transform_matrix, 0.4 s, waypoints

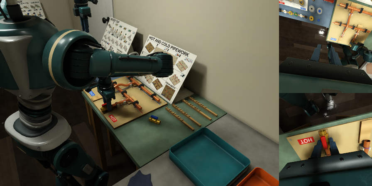R 280 -103 40, 0 0 -100, 39 92 0, 26. L 444 151 363, 0 0 -100, -40 -92 0, 30. Base. Camera -301 -658 683, 70 43 -58, 53 -85 1
right matrix: -0.919 0.395 -0.003 0.280 0.395 0.919 -0.002 -0.103 0.002 -0.003 -1.000 0.040; gripper: 0.026
left matrix: 0.917 -0.399 0.002 0.444 -0.399 -0.917 0.000 0.151 0.002 -0.001 -1.000 0.363; gripper: 0.030
base: 0.000 0.000 0.000

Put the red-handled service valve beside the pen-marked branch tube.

right matrix: -0.918 0.395 -0.003 0.283 0.395 0.918 -0.002 -0.105 0.002 -0.003 -1.000 0.038; gripper: 0.000
left matrix: 0.916 -0.400 0.001 0.444 -0.400 -0.916 0.000 0.151 0.001 0.000 -1.000 0.363
